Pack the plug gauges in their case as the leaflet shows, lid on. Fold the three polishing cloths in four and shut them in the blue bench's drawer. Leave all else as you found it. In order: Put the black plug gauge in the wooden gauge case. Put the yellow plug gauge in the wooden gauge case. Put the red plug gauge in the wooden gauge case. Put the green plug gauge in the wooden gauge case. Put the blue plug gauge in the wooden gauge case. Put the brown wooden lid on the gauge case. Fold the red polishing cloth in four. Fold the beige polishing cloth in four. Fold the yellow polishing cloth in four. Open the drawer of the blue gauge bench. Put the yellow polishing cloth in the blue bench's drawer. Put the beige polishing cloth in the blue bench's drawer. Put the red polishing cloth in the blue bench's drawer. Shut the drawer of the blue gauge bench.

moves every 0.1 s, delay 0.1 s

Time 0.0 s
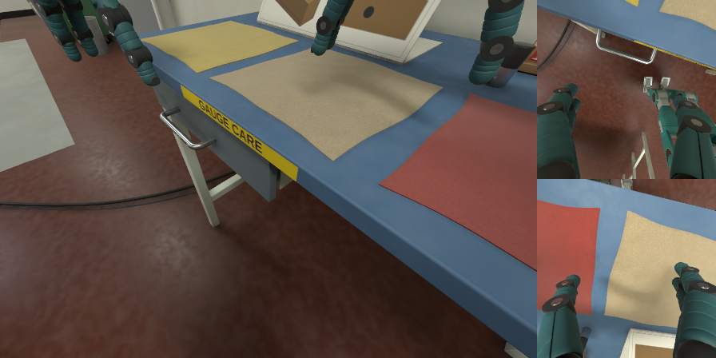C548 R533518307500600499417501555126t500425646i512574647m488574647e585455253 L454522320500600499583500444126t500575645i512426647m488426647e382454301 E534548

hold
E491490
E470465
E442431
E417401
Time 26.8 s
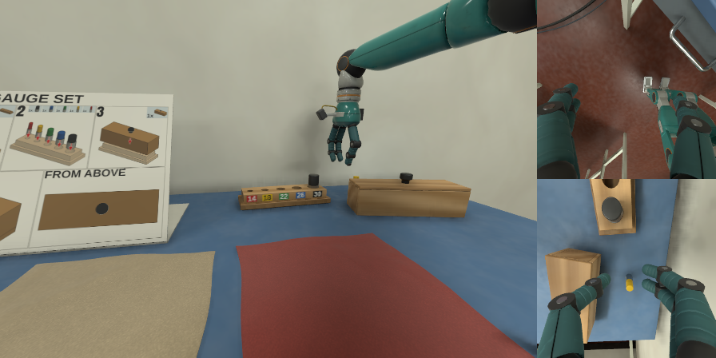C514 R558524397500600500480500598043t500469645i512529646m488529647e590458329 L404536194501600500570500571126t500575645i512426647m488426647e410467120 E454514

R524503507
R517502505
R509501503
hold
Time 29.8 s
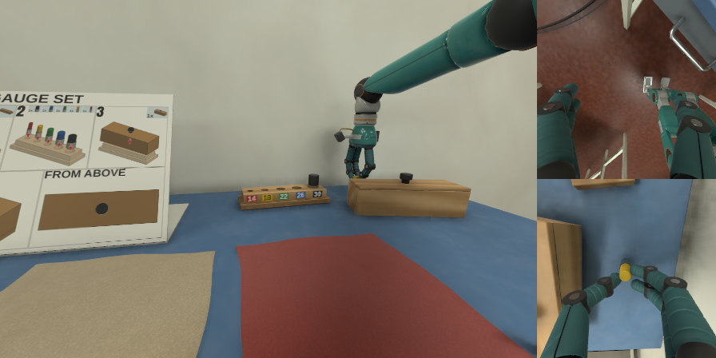C514 R569538400500600500481500598011t500485645i512513647m488512646e590463330 L404536194501600500570500571126t500575645i512426647m488426647e410467120 E454514

Rm500495500
Rm500495500
Ri500501500m500495500
Rm500500499
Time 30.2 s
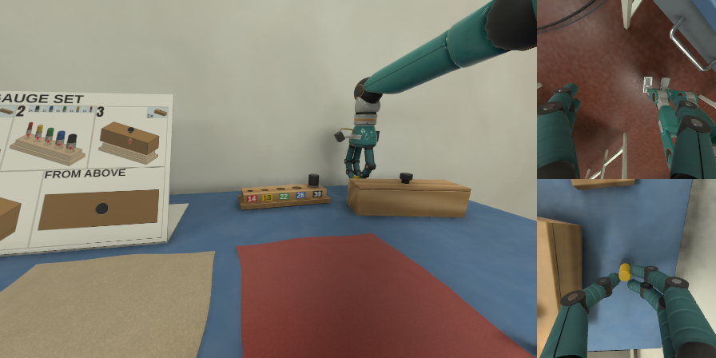C514 R569538400500600500481500598010t500483645i512513646m488507647e590463330 L404536194501600500570500571126t500575645i512426647m488426647e410467120 E454514

Rt500505498i500496499m500497498
Rt500510496i500492497m500495497
Rt500502500i500498500m500499501
Rm500501501
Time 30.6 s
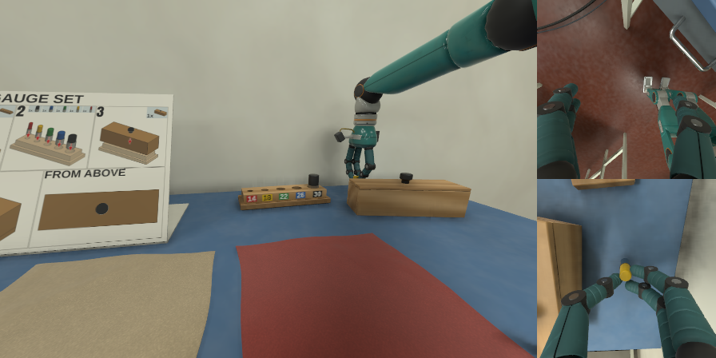C514 R569538400500600500481500598005t500486644i512513646m488504645e590463330 L404536194501600500570500571126t500575645i512426647m488426647e410467120 E454514

Rt500504499i500494498m500499500
Rt500510496i500491496m500494497
Ri500491496
Rt500510496i500489496m500494498
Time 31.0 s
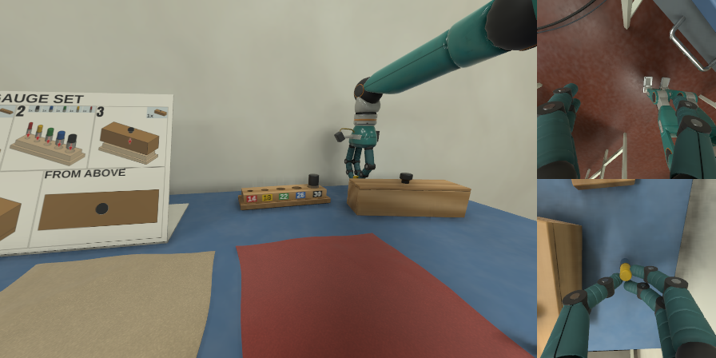C514 R569538400500600500481500598002t500488644i512513646m488501644e590463330 L404536194501600500570500571126t500575645i512426647m488426647e410467120 E454514

Rm500497499
Ri500488496
Ri500487495
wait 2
R500492500t500512495i500485494m500496498
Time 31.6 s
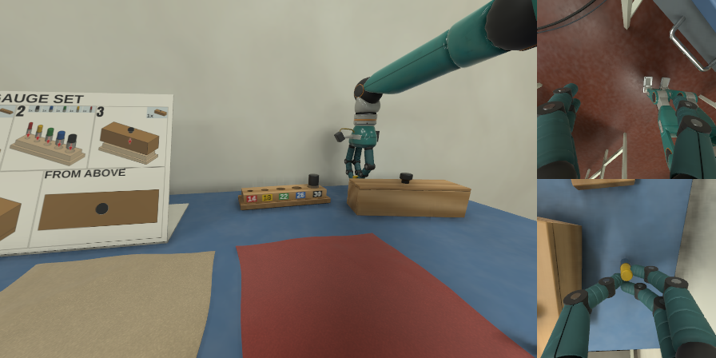C514 R569538400500600500481500598001t500488644i512513647m488499643e590463330 L404536194501600500570500571126t500575645i512426647m488426647e410467120 E454514

R500482500i500484494
R500473500m500496498
R499468499t500512495i500483493m500496498
R491467496501500501500
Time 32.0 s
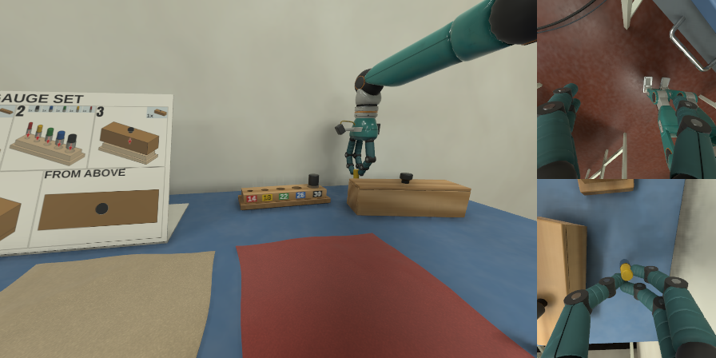C514 R569530400500600500481500598000t500489644i512513647m488498643e591460329 L404536194501600500570500571126t500575645i512426647m488426647e410467120 E454514

R481468492502500502500
R471474488502500502500
R462481485502500502500
R458490485
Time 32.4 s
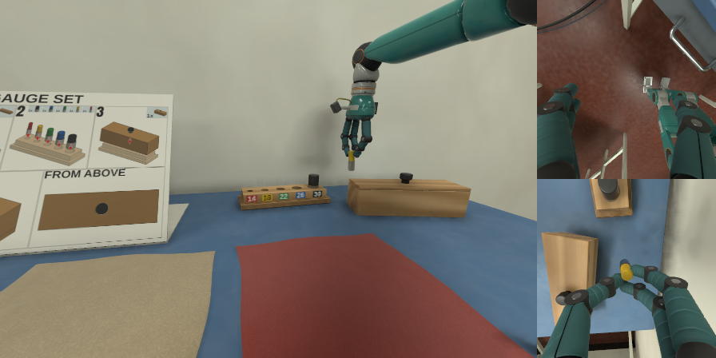C514 R559517396498600503481496598000t500489644i512513647m488497643e593455327 L404536194501600500570500571126t500575645i512426647m488426647e410467120 E454514

R459497486500500501500
R458500488e487500507
R458500488
R456500489
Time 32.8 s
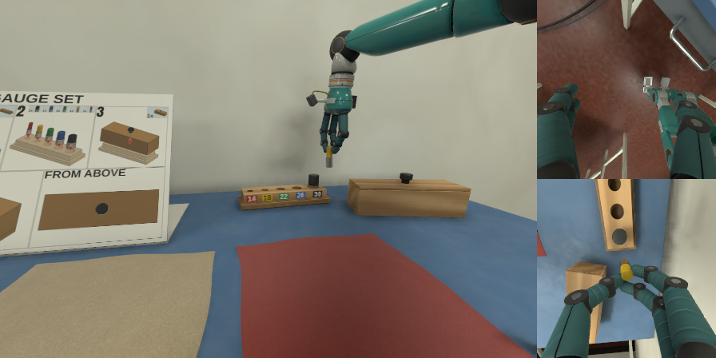C514 R541516390497600504481495598000t500489644i512513647m488497643e589456329 L404536194501600500570500571126t500575645i512426647m488426647e410468120 E454514

R456501489
R456499489
R457500489
R455503489i500482492m500496498
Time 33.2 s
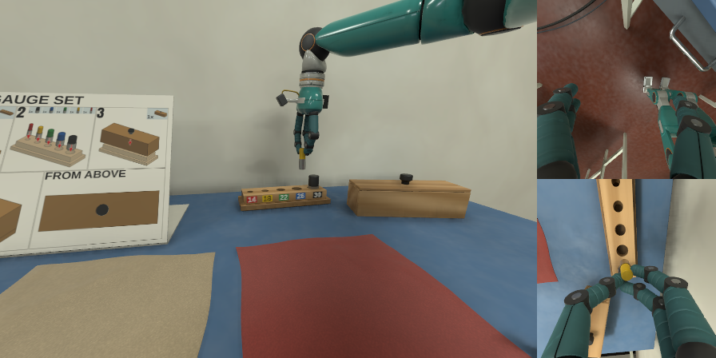C514 R522516385497600504481495598000t500489644i512513647m488497643e579459333 L404536194501600500570500571126t500575645i512426647m488426647e410468120 E454514

R455507490e470505509
R463511491
R475515493
R487517496
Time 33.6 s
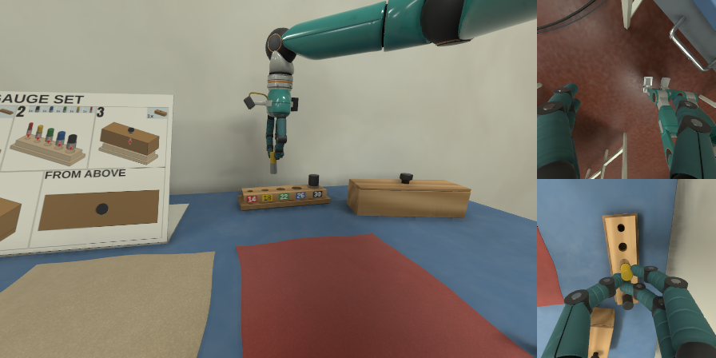C514 R505519381497600504481495598000t500489644i512513647m488497642e568461336 L404536194501600500570500571126t500575645i512426647m488426647e410467120 E454514

R496518499
R499511500
hold
hold
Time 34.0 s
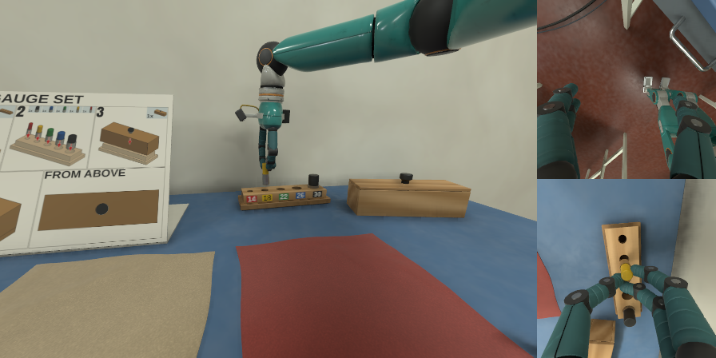C514 R503525381497600504481495598000t500489644i512513647m488497642e567463337 L404536194501600500570500571126t500575645i512426647m488426647e410467120 E454514

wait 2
R500501500
R500502499500500501500
R499504499501500501500
R500504500501500501500
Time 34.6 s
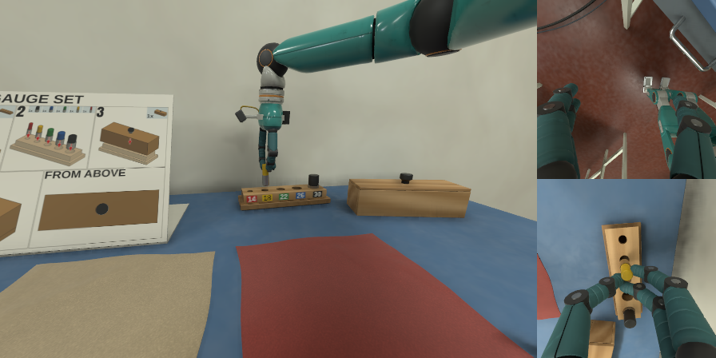C514 R503526380496600504481495598000t500489644i512513647m488497642e568463337 L404536194501600500570500571126t500575645i512426647m488426647e410467120 E454514

R500504499501500501500
R500504499501500502500
R499504499
R500503500
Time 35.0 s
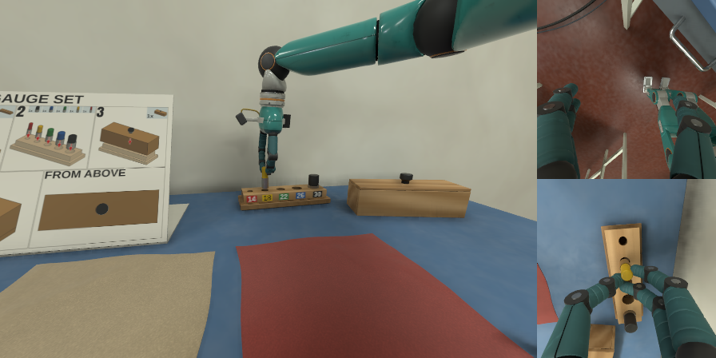C514 R503528380494600506481493598000t500489644i512513647m488497642e569464337 L404536194501600500570500571126t500575645i512426647m488426647e410467120 E454514

R499502500501500500500
R500502500
R500503500
R500503500t500511495i500481491
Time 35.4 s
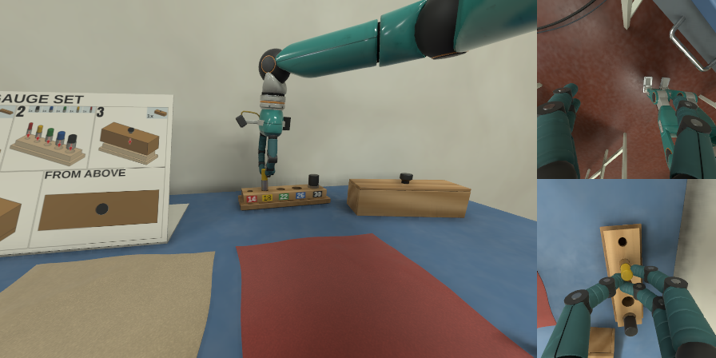C514 R502529380494600507481492598000t500489644i512513647m488497642e570464337 L404536194501600500570500571126t500575645i512426647m488426647e410467120 E454514

R500504500
R500504500
R500505500
R500505500
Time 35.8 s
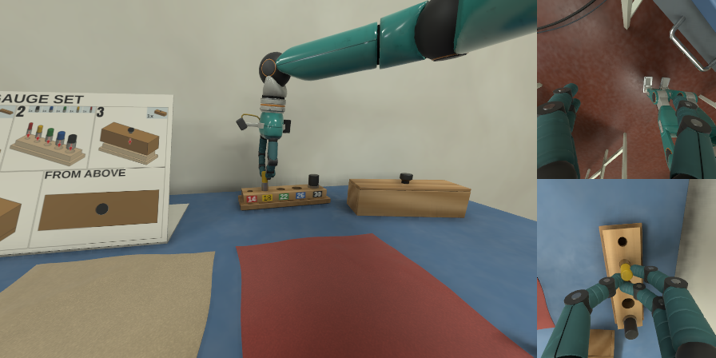C514 R502531380494600507481492598000t500489644i512513647m488497642e569465337 L404536194501600500570500571126t500575645i512426647m488426647e410467120 E454514

R500505500
R500504500
R500504500
R500504500
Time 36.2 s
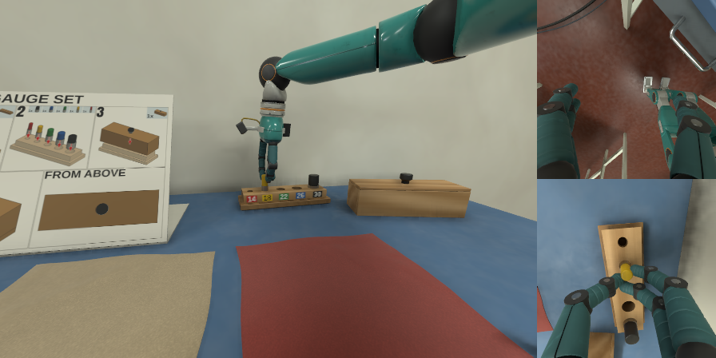C514 R502533380494600507481492598000t500489644i512513647m488497642e569466337 L404536194501600500570500571126t500575645i512426647m488426647e410467120 E454514

R500504500
R500504500
R500504500
R500505500
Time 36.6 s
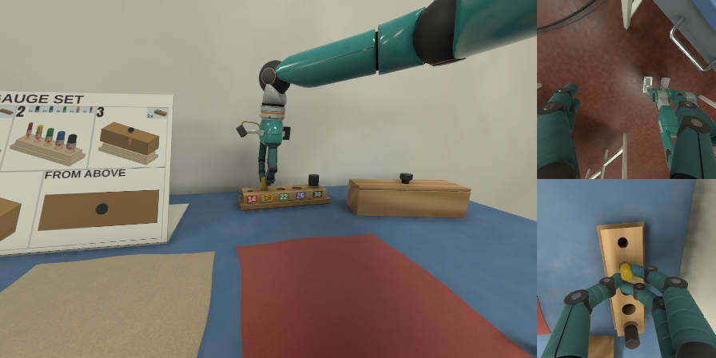C514 R502535380494600507481492598000t500489644i512513646m488497642e569466337 L404536194501600500570500571126t500575645i512426647m488426647e410467120 E454514

R500506500
R500500500
hold
R500500500
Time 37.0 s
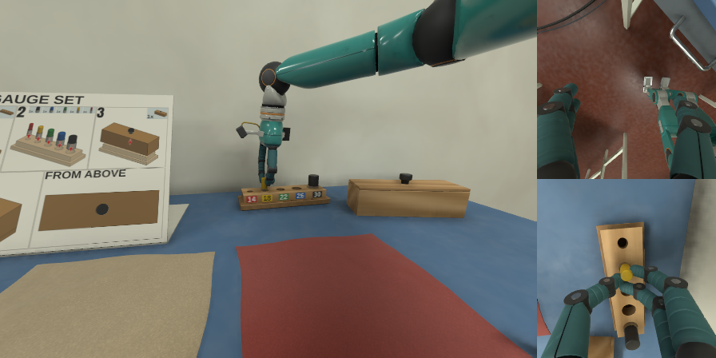C514 R502535380494600507481492598000t500488644i512512646m488497642e569466337 L404536194501600500570500571126t500575645i512426647m488426647e410468120 E454514

hold
hold
hold
Rt500506498i500490496m500498499
Rt500501500i500499500m500499500
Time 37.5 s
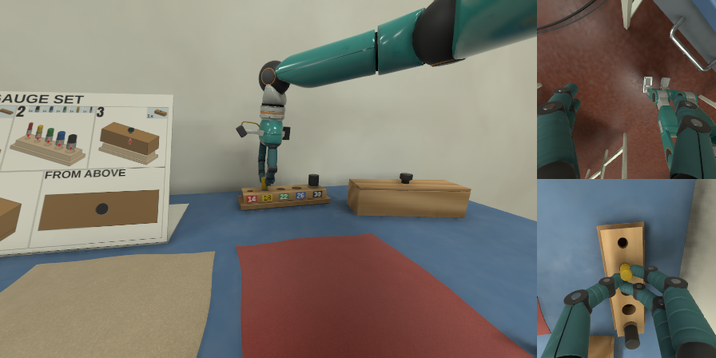C514 R502535380494600507481492598000t500488644i512512646m488497642e569466337 L404536194501600500570500571126t500575645i512426647m488426647e410467120 E454514

Rt500499500i500501500m500502500
Rt500497500i500502500m500503500
Rt500496500i500503500m500504500
Rt500491500i500508500m500514502
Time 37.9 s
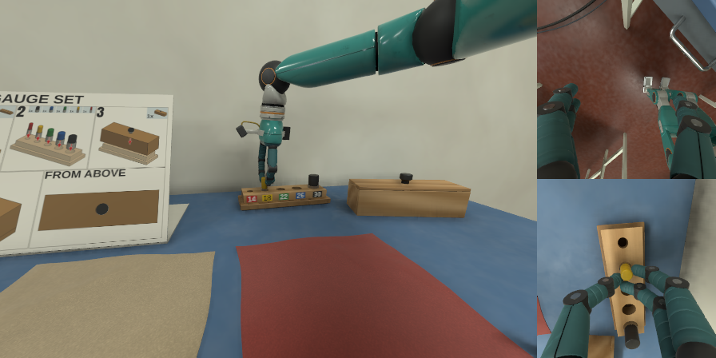C514 R502535380494600507481492598004t500486645i512515647m488499643e569466337 L404536194501600500570500571126t500575645i512426647m488426647e410467120 E454514

Rt500486500i500513499m500522503
Rt500490501i500509500m500522503
Rm500516502
hold
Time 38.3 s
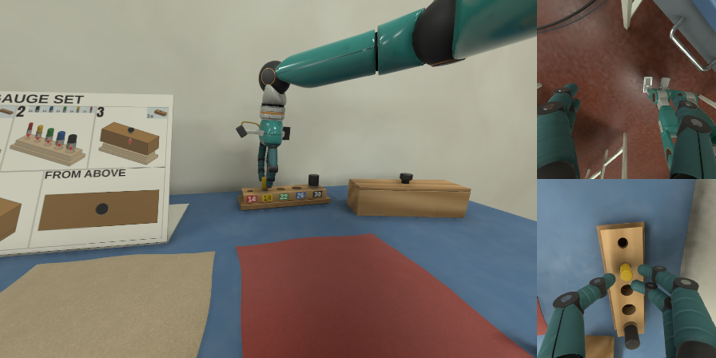C514 R502535380494600507481492598032t500474645i512525646m488520646e569466337 L404536194501600500570500571126t500575645i512426647m488426647e410467120 E454514

Rm500504501
hold
hold
Rm500501500
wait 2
R501494500
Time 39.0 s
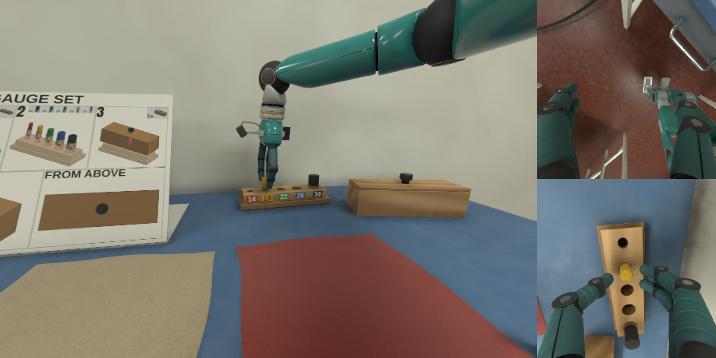C514 R502535380494600507481492598036t500473646i512526647m488526647e569466337 L404536194501600500570500571126t500575645i512426647m488426647e410467120 E454514

R501486500
R500479500
R500476498
R502475495498499499500
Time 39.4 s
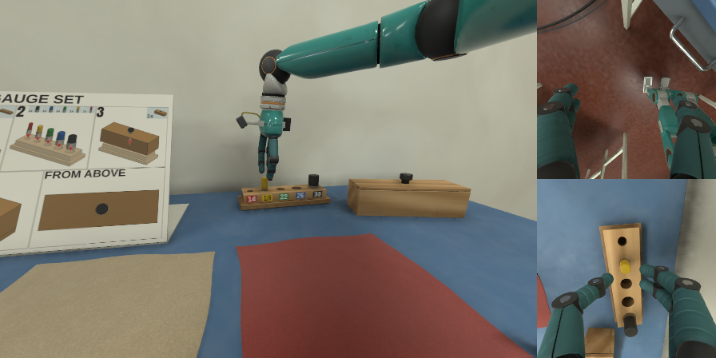C514 R502527380494600507481492598036t500473646i512526647m488526647e570464337 L404536194501600500570500571126t500575645i512426647m488426647e410467120 E454514

R504476490496499497500
R507480484496500496500
R509485479497500497500
R509490479497500498500
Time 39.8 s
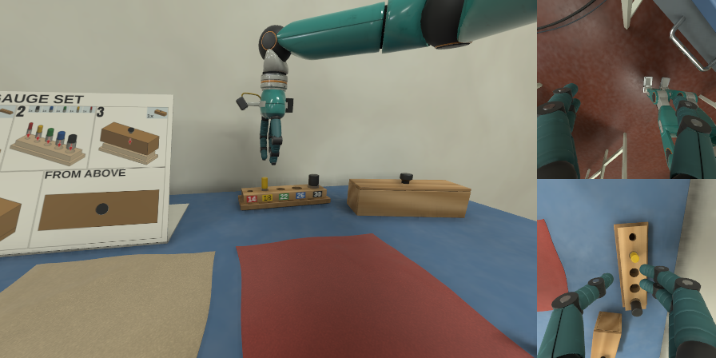C514 R505518373498600502480498598036t500473646i512526647m488526647e572460336 L404536194501600500570500571126t500575645i512426647m488426647e410467120 E454514

R508494483497500498500
R504497491
R501499497
hold
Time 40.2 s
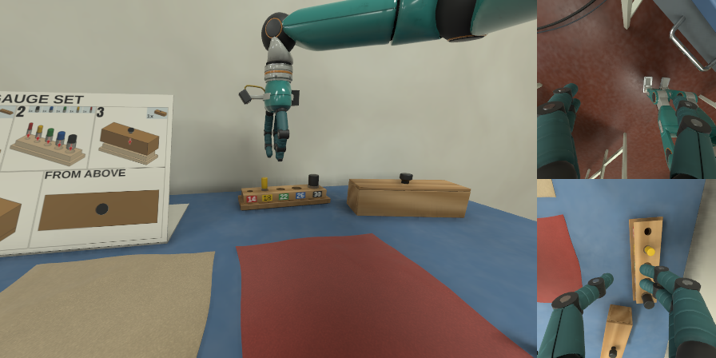C514 R507516369500600500480500598036t500473646i512526647m488526647e575459335 L404536194501600500570500571126t500575645i512426647m488426647e410467120 E454514

hold
E502500
E514499
E537497
E566495
E596494
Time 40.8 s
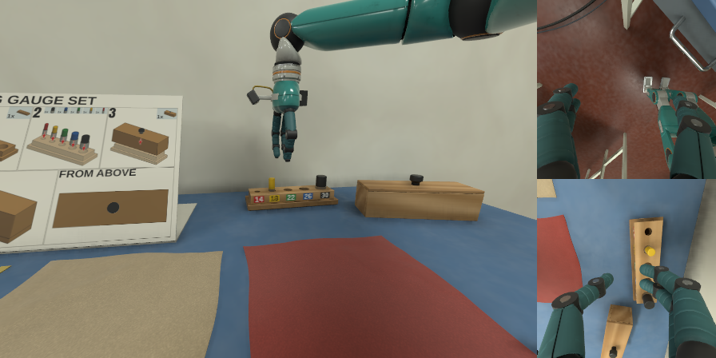C514 R520516368500600499489501599036t500473646i512526647m488526647e584459328 L402536203501600500576500565126t500575645i512426647m488426647e401468129 E459514

E623493
E643491
E656490
E662490
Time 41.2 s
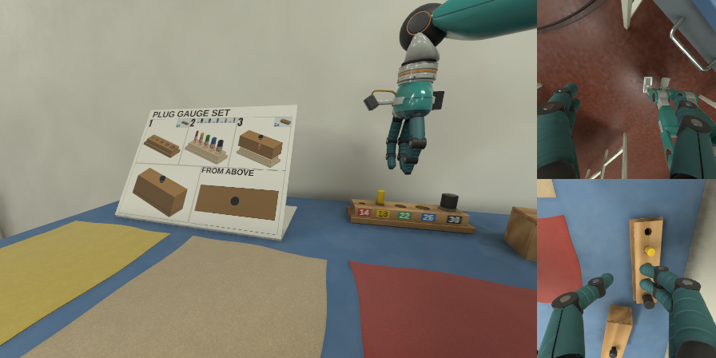C512 R589517340500600500540500591036t500473646i512526647m488526647e624460273 L404537257500600500598500518126t500575645i512426647m488426647e366468194 E490512

E658490
E646491
E626492
E600494
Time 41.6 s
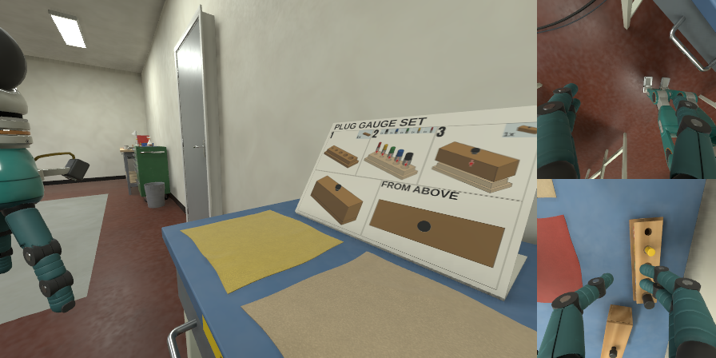C510 R641518260499600500589500546036t500473646i512526647m488526647e627461187 L445538312500600499588500452126t500575645i512426647m488426647e376469286 E528510

E569496
hold
hold
hold
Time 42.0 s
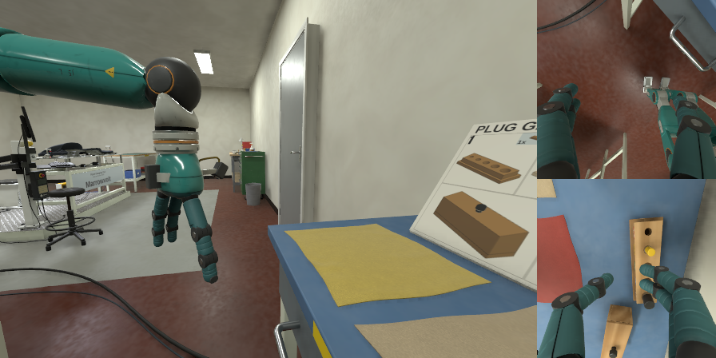C509 R645518219499600500598500518036t500473646i512526647m488526647e610461152 L473538325500600499570500429126t500575645i512426647m488426647e399470320 E545509

hold
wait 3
E497500
E481501
E455503
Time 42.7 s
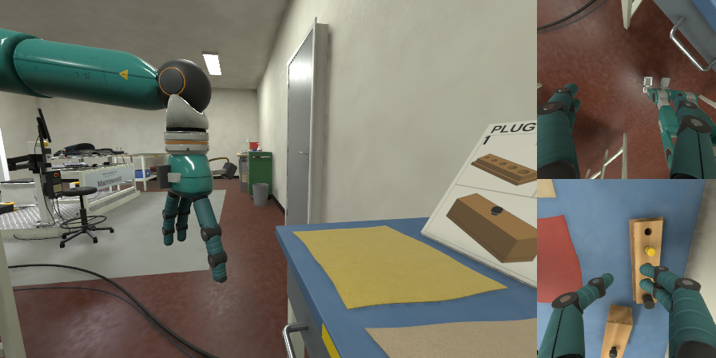C509 R645518218499600500598500518036t500473646i512526647m488526647e610461152 L473538325500600499570500429126t500575645i512426647m488426647e399470321 E545509

E425505
E395506
E370508
E352509
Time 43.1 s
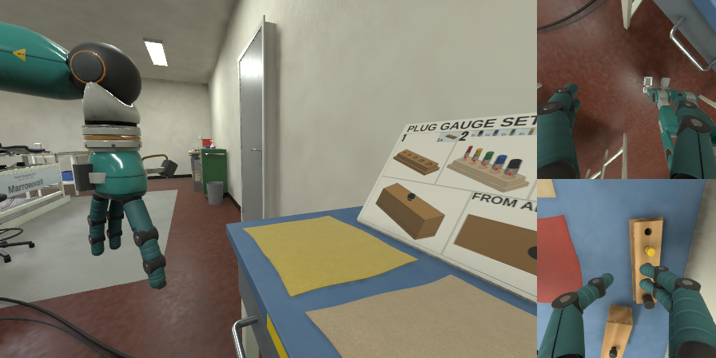C510 R640518265499600500587500549036t500473646i512526647m488526647e629461191 L442538310500600499590500455126t500575645i512426647m488426647e374469281 E526510

E341510
E339510
E345510
E359509
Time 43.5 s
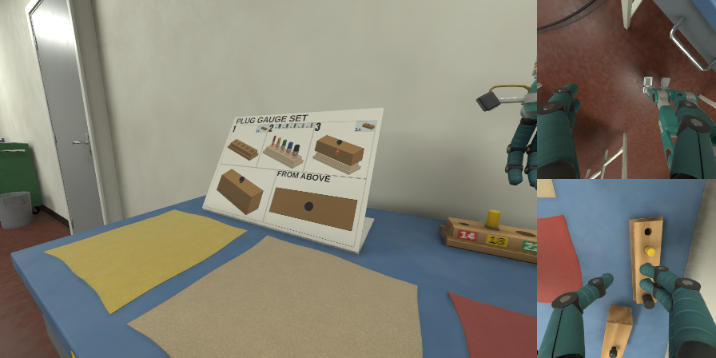C512 R585517343500600500537500593036t500473646i512526647m488526647e622460278 L403537253500600500598500522126t500575645i512426647m488426647e368468188 E487512

E381507
E409505
E441503
hold
